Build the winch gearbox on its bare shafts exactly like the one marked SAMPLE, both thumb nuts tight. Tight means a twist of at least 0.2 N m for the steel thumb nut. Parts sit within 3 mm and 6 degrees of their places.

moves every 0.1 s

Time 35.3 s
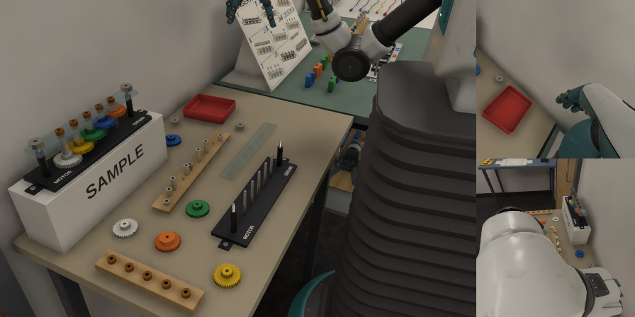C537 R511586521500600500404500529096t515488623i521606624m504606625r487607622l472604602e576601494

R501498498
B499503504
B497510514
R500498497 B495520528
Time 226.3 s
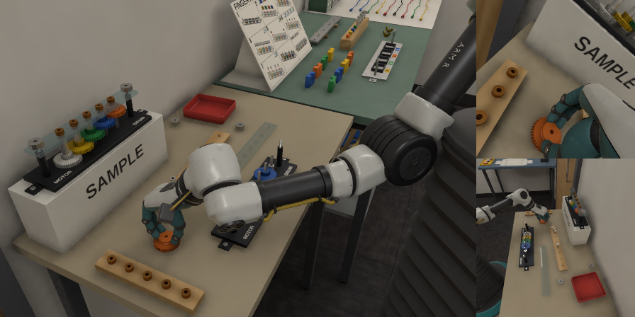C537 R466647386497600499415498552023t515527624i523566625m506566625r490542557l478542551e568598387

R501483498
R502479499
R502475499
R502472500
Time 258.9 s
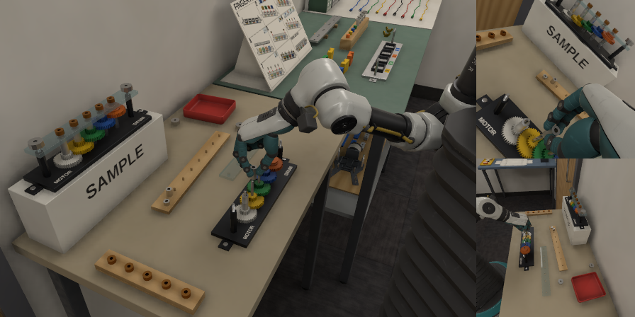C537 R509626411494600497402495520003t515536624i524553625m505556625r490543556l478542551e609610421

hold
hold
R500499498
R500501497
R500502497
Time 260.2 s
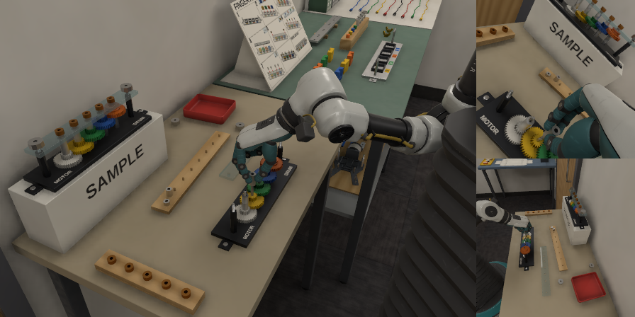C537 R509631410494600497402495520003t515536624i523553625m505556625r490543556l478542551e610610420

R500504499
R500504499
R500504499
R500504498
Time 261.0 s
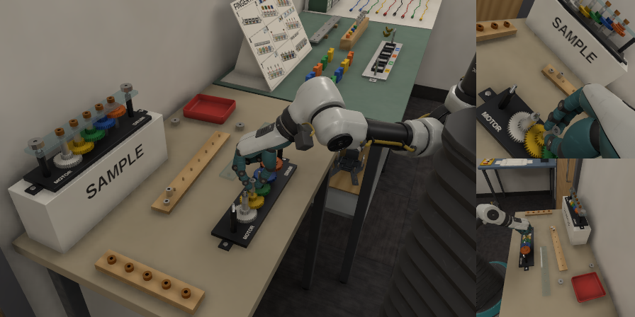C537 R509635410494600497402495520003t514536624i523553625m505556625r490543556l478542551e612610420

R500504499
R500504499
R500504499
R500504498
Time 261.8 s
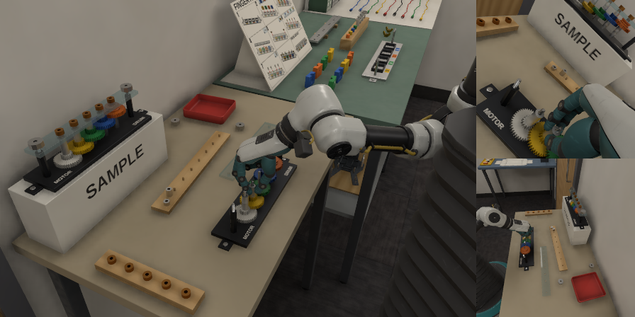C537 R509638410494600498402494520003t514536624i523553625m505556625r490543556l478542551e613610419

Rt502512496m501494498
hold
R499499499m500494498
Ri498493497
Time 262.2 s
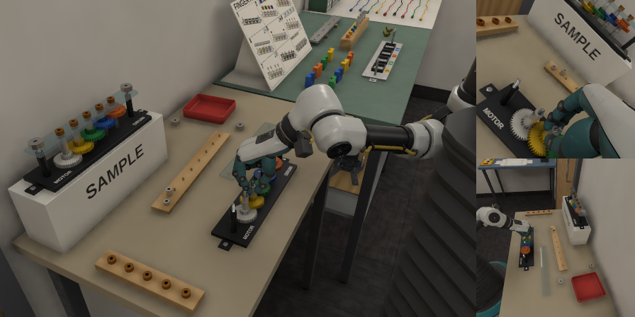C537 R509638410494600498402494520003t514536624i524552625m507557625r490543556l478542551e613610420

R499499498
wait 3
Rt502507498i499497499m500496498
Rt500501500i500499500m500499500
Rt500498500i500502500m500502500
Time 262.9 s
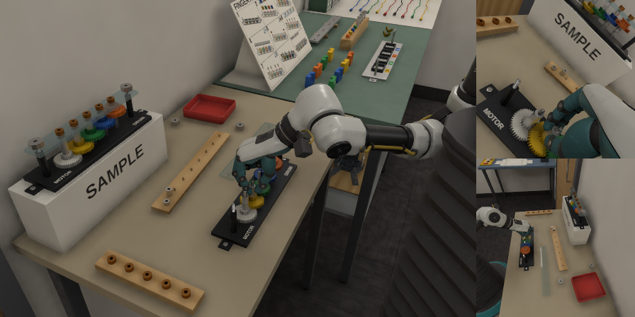C537 R509638410494600498402495520005t513535624i524552625m507557626r490543556l478542551e612610419

Rt500496500i500504500m500504500
Rt501491500i501512501m500510500r500499502l500499501
Rt502488500i500517500m500513500r500499504l500499504
Rt501493500i499512500m500509500r500498507l501498506
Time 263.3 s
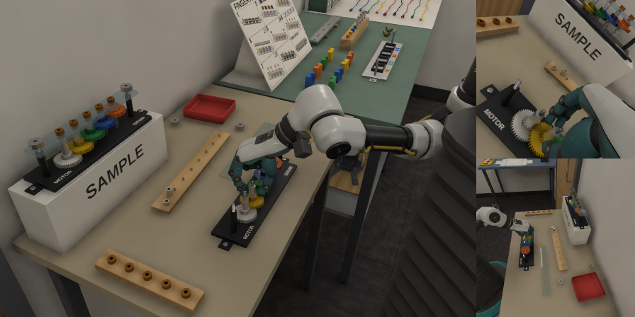C537 R509638410494600497402495520022t514527624i525562626m507566625r490542557l478541552e612610419

Rt501498500m500503500l500499504
Rr500499503
Rr500500502l500500502
Rr500500502
Rr500500502
Rr500500502l500500502
Rr500500502
hold
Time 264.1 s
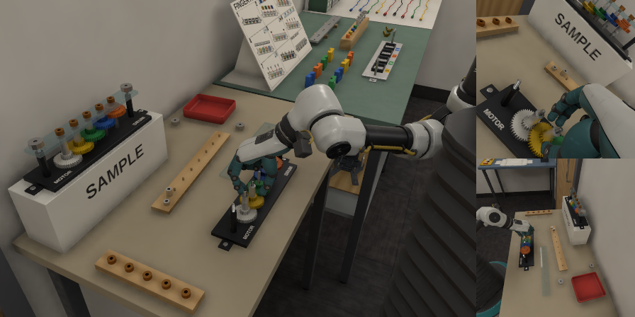C537 R509638410494600497402495520028t515525624i523568625m507569625r490540566l478540559e612610419

Rl501499501
R500496499
R500493499
R500487499
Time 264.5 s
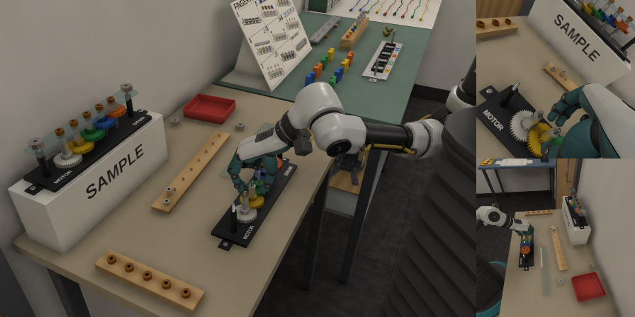C537 R509637410494600497402495520028t515525624i523568625m507569625r490540566l479539560e612610420

R500481499
R497476500
R493474500
R482481501500501500500
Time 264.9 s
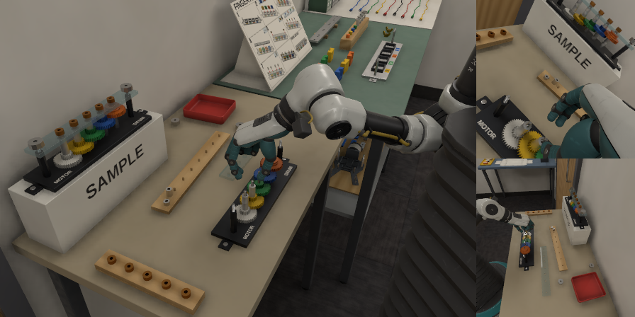C537 R507627410494600497402494520028t515525624i523568625m507569625r490540566l479539560e608610421

R470490503500502500500
R462496505500504500500
R460498505500505500500
R459499505500505501500
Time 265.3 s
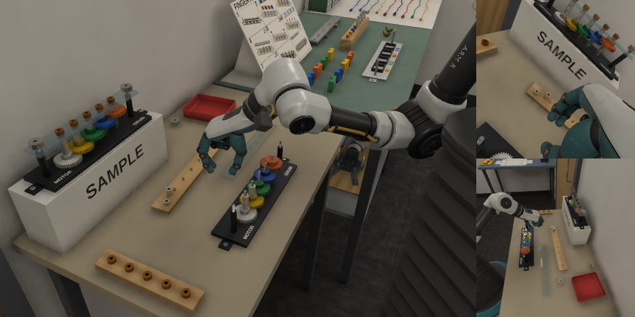C537 R491626413494600497404495526028t515525624i523568625m507569625r490540566l479539560e594609421

R458499506500505501500
R459499507500505501500
R460500507500505501500
R462503507501505501500
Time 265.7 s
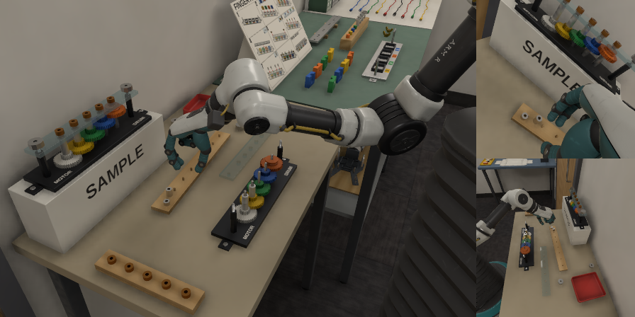C537 R474627416493600497406494533028t515525624i523568625m507569625r490540566l479539560e578605418

R465507506501505500500
R474514504
R484521502500502501500
R493523500
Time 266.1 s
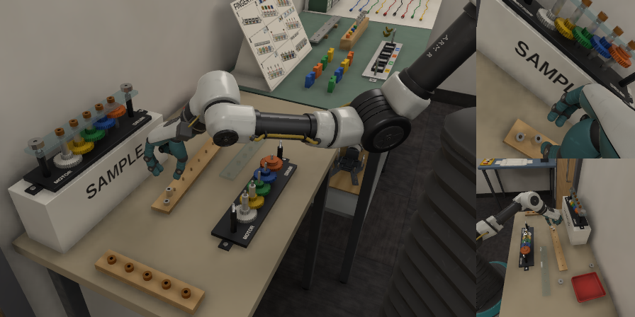C537 R463634418494600498407495537028t515525624i523568625m507569625r490540566l479539560e569601415

R499520499
R501514499
R502510500
R501504499
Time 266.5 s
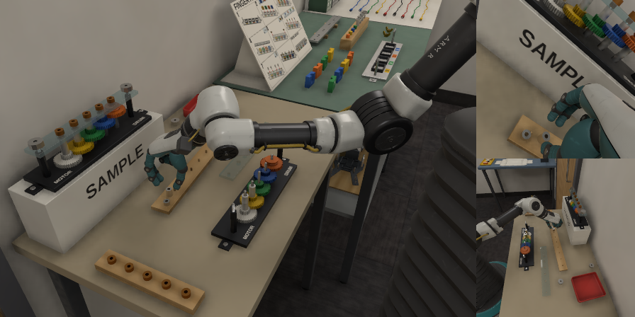C537 R463640418493600498407494537028t515525624i523568625m507569625r490540566l479539560e570601414

R501501499
R501498499
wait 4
R502498500
R502497500
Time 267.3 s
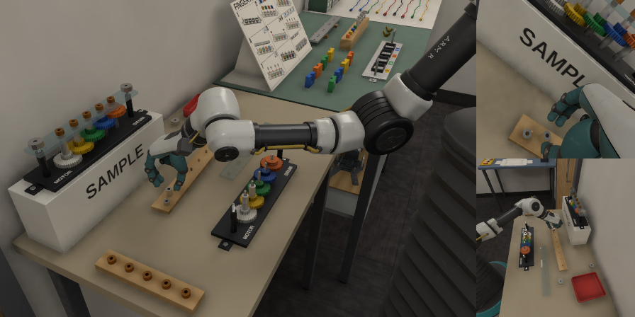C537 R463641418493600498407494537028t515525624i523568625m507569625r490540566l479539560e570601414

hold
hold
hold
R501501500
R501504500
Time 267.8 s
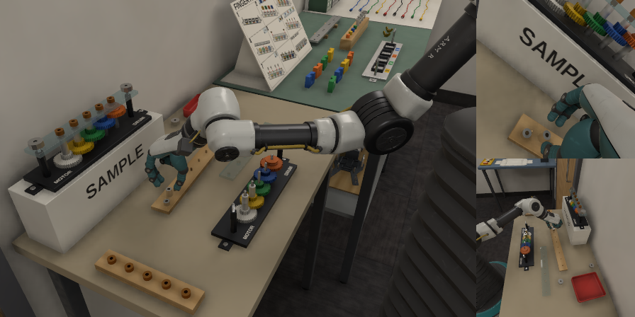C537 R463641418493600498407494537028t515525624i523568625m507569625r490540566l479539560e570601414

R502508500
R502509499
R501509499501500500500
R501506499
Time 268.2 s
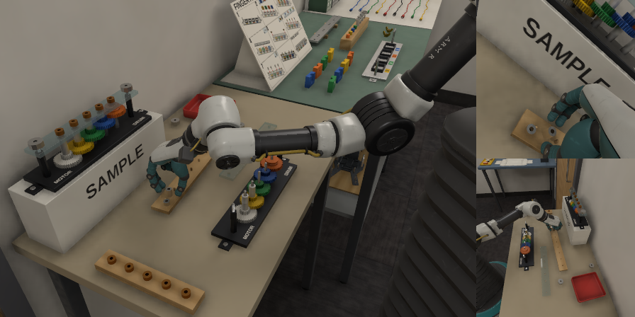C537 R464646418493600499407494537028t515525624i523568625m507569625r490540566l479539560e570601414

R501502499
hold
hold
Rt500505500i500496500m500495500
hold
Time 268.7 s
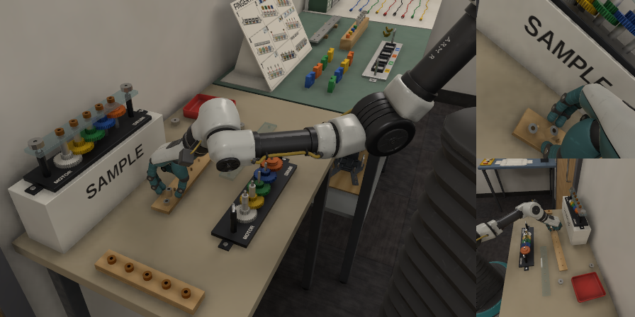C537 R464646418493600499407494537024t515527624i523567625m507567626r490540566l479539560e570601413

Rt500505500i500496500m500494500
Rt500504500i500496500m500494500
Rt500504500i500496500m500494500
Rt500504500i500496500m500494500
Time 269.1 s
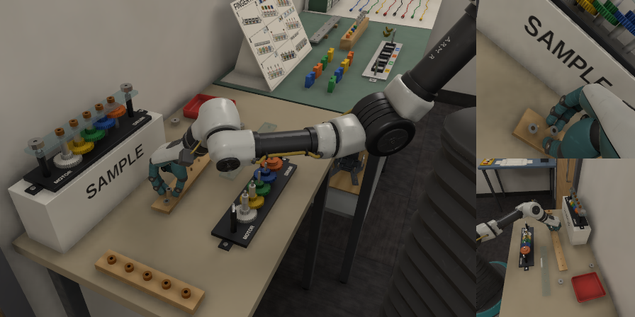C537 R464646418493600499407494537013t515532624i523562625m507559626r490540566l479539560e570601413

Rt500504500i500495500m500494500
Rt500504500i500496500m500494500
Rt499500500i500495500m500499499
Rt500502499i500499500m500498499
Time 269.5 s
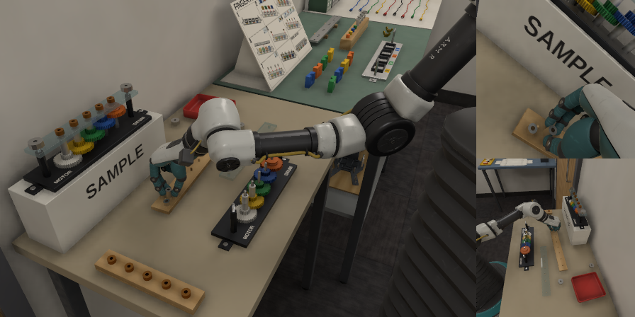C537 R464646418493600499407494537008t515533625i524558626m507555626r490540566l479539560e570601413

Rt500507498i500498499m499497498r500500499l500500499
Rt501511496i499497498m499495498r500500497l500500497
Rt501509498m500497499l501500497
Rt502508498i499495498r500500497
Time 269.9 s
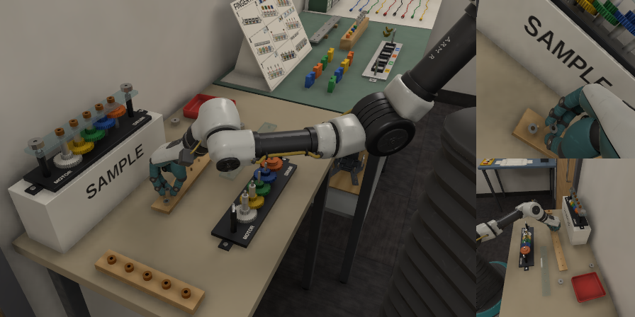C537 R464646418493600499407494537004t515537624i524559625m506552624r490540563l479539557e570601413

R501497499i499493498r500500497l501501497
R501494499m500498499
R501490499t501507498r500500497
R501485500r500500497l500500498
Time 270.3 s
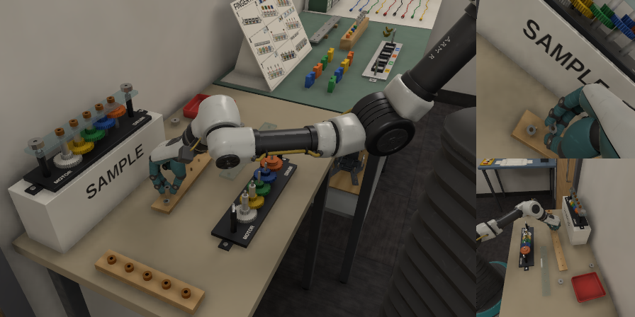C537 R464644418493600499407494537003t515537624i524559625m506552624r490540560l479540554e570601413

R501480499
R500474499i498493498m500499500r500501497l500500498
R502471498
R506469499
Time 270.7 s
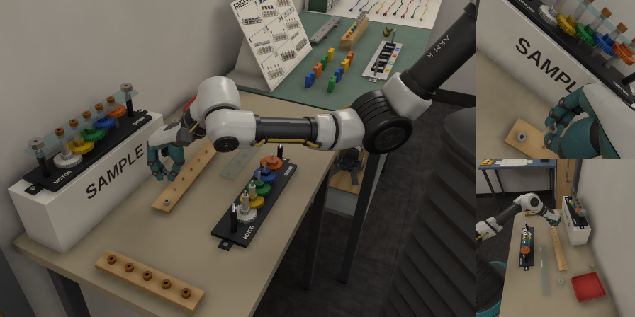C537 R464634418493600499407494537004t515537624i524559626m506552625r490541557l479540552e570601414

R515472499r500501499l500501499
R526478500
R536486501t502508497
R540494502t502510497i499492497m500498499r499501499l500501499
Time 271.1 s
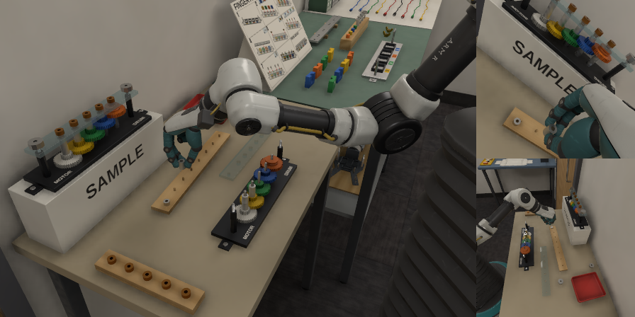C537 R475626418492600499407493537003t515537624i524559626m506552625r490542557l479541551e576604418

R542498502t502511497i498491497
R542499501r499501499
R541499501t502512496i498490497m499497499
R539498501
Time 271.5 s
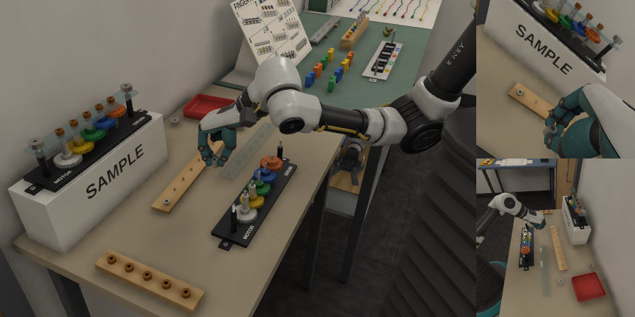C537 R492626419492600499407493537003t515537624i524559626m506552625r490543556l478542551e591607424

R536498501
R534499501
R531500500
R529500500t502507498i498491497m501501501
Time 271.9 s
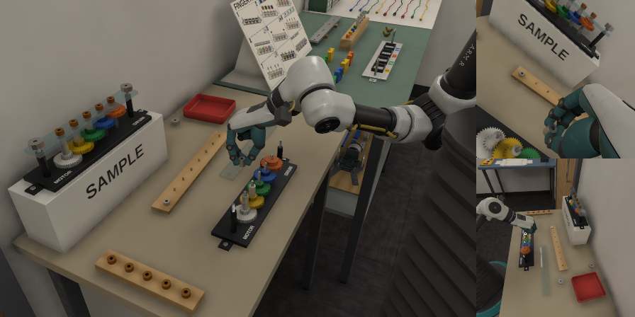C537 R506626420492600499407493537002t515538624i524559626m506551625r489543556l478542551e604608428

R525501499
R520503499t503507498i498491496
R513504499
R506505499
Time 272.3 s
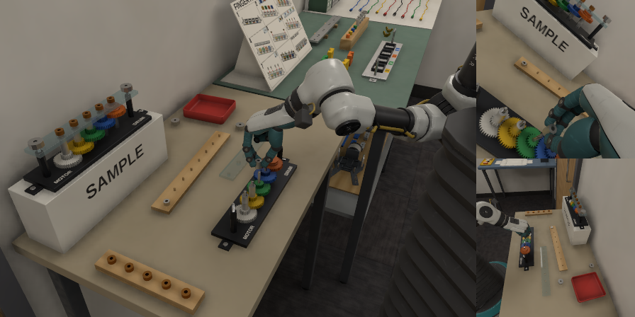C537 R513628420493600499407493537003t515537624i524558625m507552625r489543556l478542551e613608429

R501504498
R500502498499500499500
hold
R499498499500500500500
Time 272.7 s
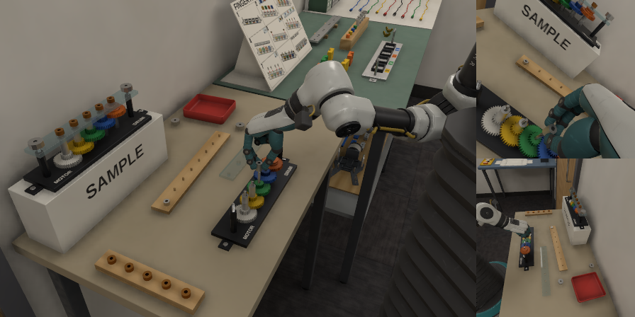C537 R513629419493600498407495537003t515537624i524558625m507552625r489543556l478542551e613608429

hold
R500499499
hold
R501500498
hold
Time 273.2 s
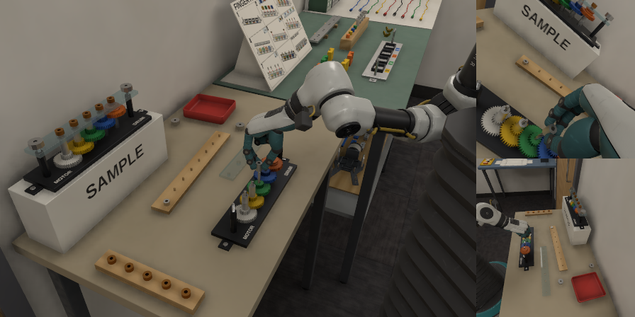C537 R513629419493600498407494537003t515537624i524558625m507552625r489543556l478542551e614608429

R501500498
R501502498
R500503499
R500504499
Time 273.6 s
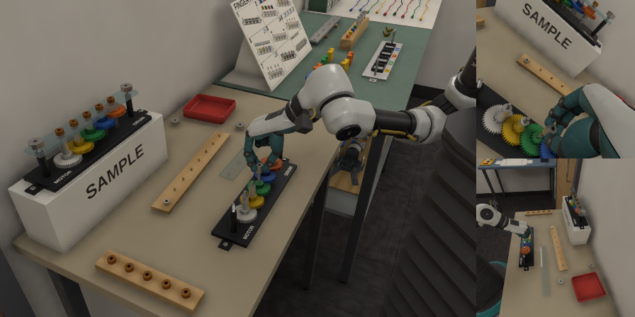C537 R514630419493600498407494537003t515537624i524558625m507552625r489543556l478542551e614608428

R500503499
R500504499
R500503499
R500504498
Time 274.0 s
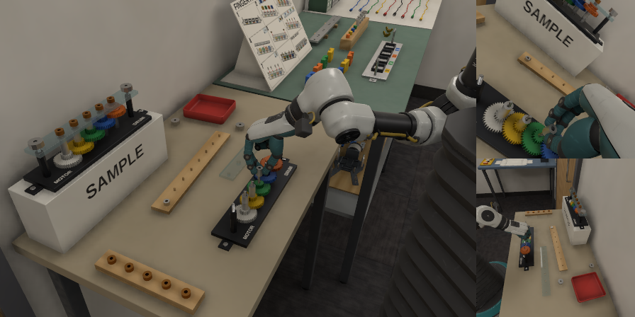C537 R514632419493600498407494537003t515537624i524558625m507552625r489543556l478542551e615608428

R500503498
R500504499
R500504499
R500504499
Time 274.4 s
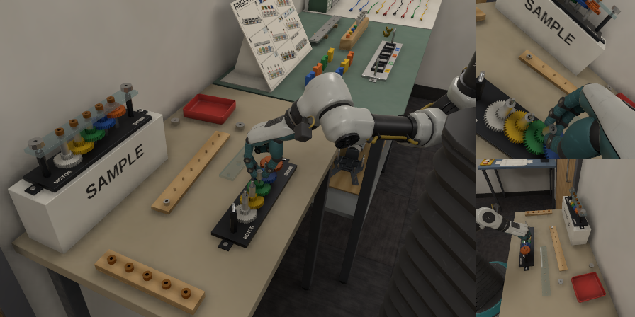C537 R514634419493600498407494537003t515537624i524558625m507552625r489543556l478542551e616608428

R500503498
R500503498
R500504498
R500504499
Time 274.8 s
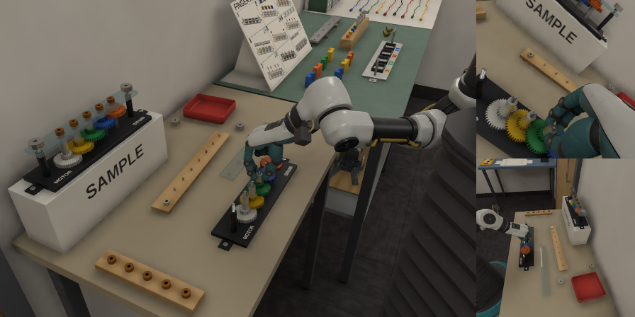C537 R514636419493600498407494537003t515537624i524558625m507552625r489543556l478542551e616608427

R500504499
hold
hold
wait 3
R499500498
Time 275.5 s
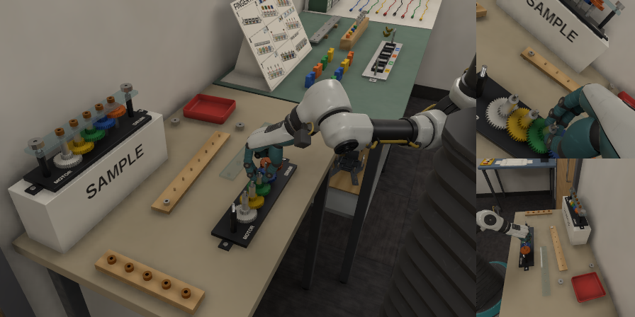C537 R514637419493600498407494537003t515537624i524558625m507552625r489543556l478542551e617608427

hold
R499499498
Rt504510497
Rt504511497i498490497m500499500
Rt504512496m500499499
Rt502506498i499495498
Rt500499500i500500499m500501500
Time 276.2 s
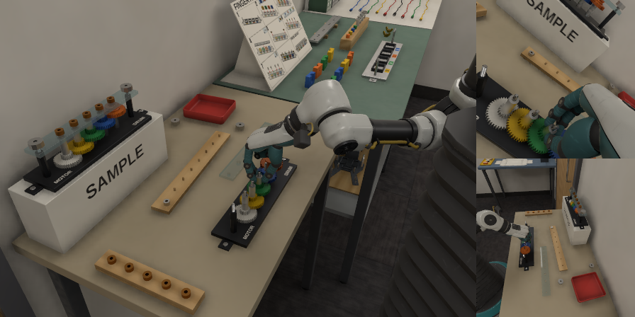C537 R514638419493600498407494537003t515537624i525558625m507552625r489543556l478542551e616608426

Rt500498500i500502500m500503501
Rt500496500i500504500m500505500
Rt500490500i500510500m500516500r500499502l500499501
Rt500488500i499511500m500519499r501497503l501498505
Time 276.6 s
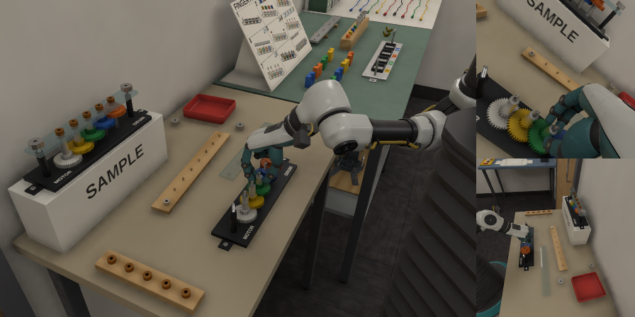C537 R513638419493600498407494537018t515530624i525565625m507561625r490542557l478541551e616608426

Rt500492500i499506500m500514500r500498506l500499504
Rt500497500m500504500r500499504l501498504
Rl500499504
Rt500501500i500499500m500498500r500500502l501499504
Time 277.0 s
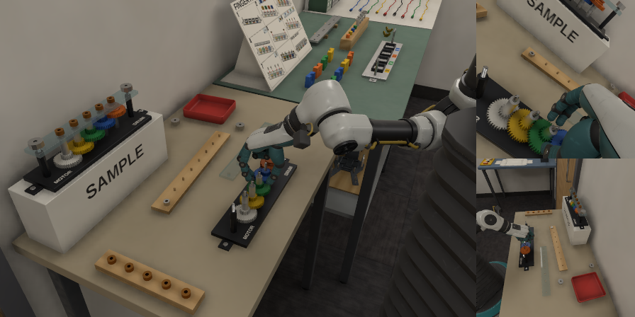C537 R513638419493600498407494537029t515525624i524569625m506569625r490540562l478539557e616608426

Rr500500502l500501503
Rr500500502l500500502
Rr500500502l500500501
Rr500500502
Rr500500502
hold
R500494499e500494502
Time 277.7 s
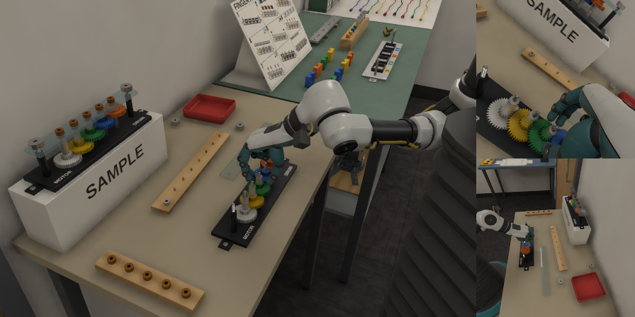C537 R513638419493600498407494537028t515525624i524568625m506569625r490540566l478539559e616608426

R500485499e500486502
R499478499e500479502
R500478499e501477501
R500483499e501480501
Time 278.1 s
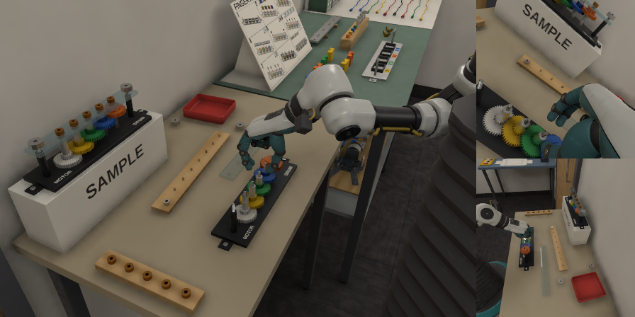C537 R513629419493600498407494537028t515525624i524568625m506569625r490540566l478539559e616602426

R500491499e501489501
hold
hold
R500499499
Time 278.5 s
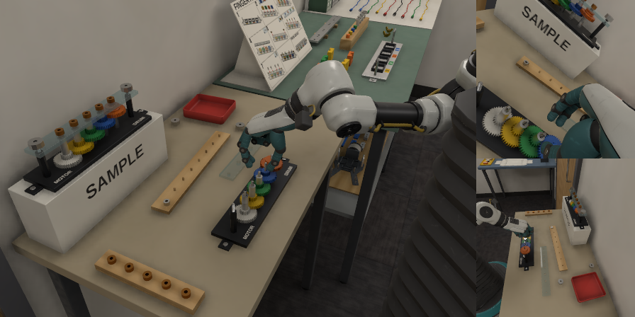C537 R513628419493600498407494537028t515525624i524568625m506569625r490540566l478539559e616599426

hold
hold
R498497499
R495496499
R490496498
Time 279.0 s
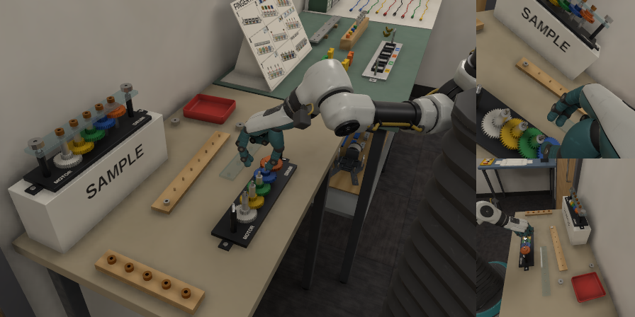C537 R512628419493600498407494537028t515525624i524568625m506569625r490540566l478539559e615599426

R486497498
R481498498500496500500
R477499497501492500500
R474502496501488500500
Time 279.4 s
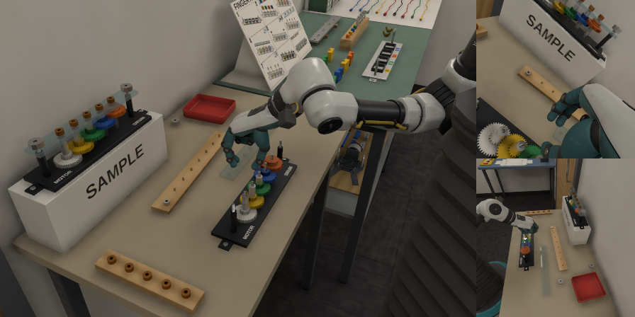C537 R504628418494600498405494530028t515525624i524568625m506569625r490540566l478539559e608599427

R472505495501486499500
R470506494501485499500
R468505493501484499500
R468505492501483500500
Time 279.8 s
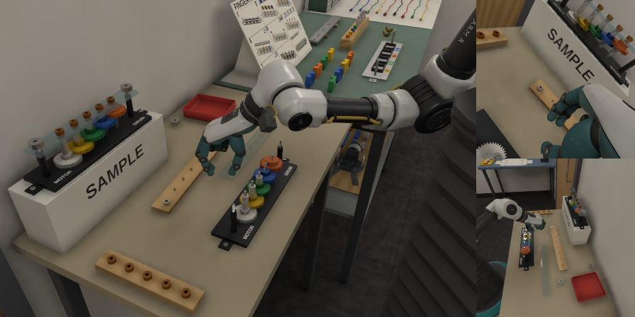C537 R491631416496600499400496508028t515525624i524568625m506569625r490540566l478539559e597598428

R468505493501483500500
R468506494501483499500
R468506494500483499500
R470506494500484500500
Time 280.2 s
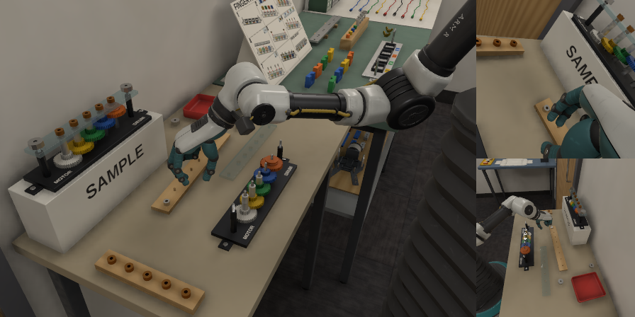C537 R478634414498600499402498483028t515525624i524568625m506569625r490540566l478539559e583595427

R472505494501485500500
R474503494501487500500
R476502494500488500500
R481502496501490500500
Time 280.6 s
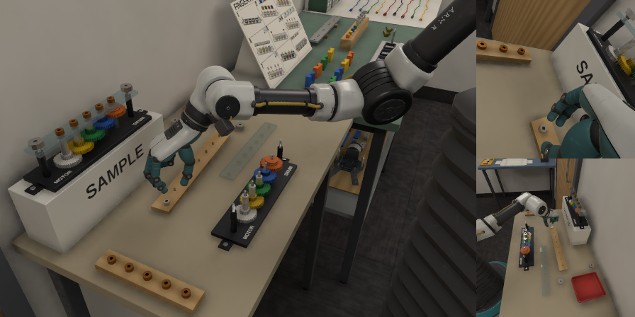C537 R467636412499600499407498465028t515525624i524568625m506569625r490540566l478539559e570590423

R485502497501492500500
R490501497500494500500
R494500498500496500500
hold
